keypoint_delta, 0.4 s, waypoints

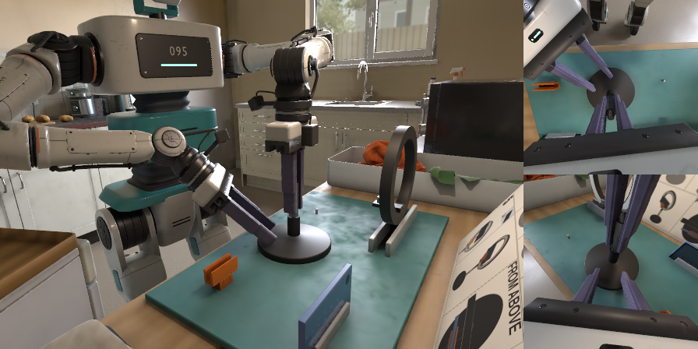R 2 297 592, 71 70 0, 1 0 -100, 50. L 53 241 592, 0 100 0, 50 0 87, 17. Base. Camera 1161, -1 29 96, 100 4 0

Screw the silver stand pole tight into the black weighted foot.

R501504500498502504498502495 L502500499500500475500500524
